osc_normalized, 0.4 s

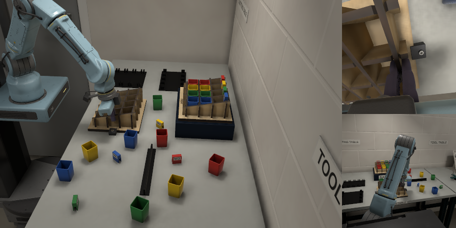R 526 -260 55, 17 0 -99, -1 -100 0, 5. Base. Camera 777 -1248 731, -2 83 -55, 100 4 2

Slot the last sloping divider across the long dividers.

[-0.001, 0.001, 0.010, 0.000, 0.000, 0.000, 0.55, 0.000, 0.000, 0.000]
